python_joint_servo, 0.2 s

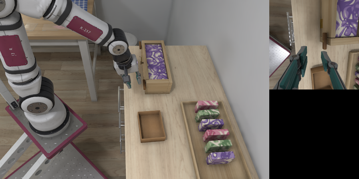R joints 31 -2 1 134 4 31 -78, 647 -188 979, 27 -12 -96, 67 -70 27, 33. Torso joints 330. Camera 203 -562 1663, 48 39 -79, 67 -74 4
arm.servo_j([0.548, -0.028, 0.010, 2.341, 0.066, 0.535, -1.368])
arm.gripper.move(0.033)
torso.move(0.330)

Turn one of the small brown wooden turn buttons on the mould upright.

arm.servo_j([0.557, 0.039, -0.002, 2.320, 0.085, 0.490, -1.406])
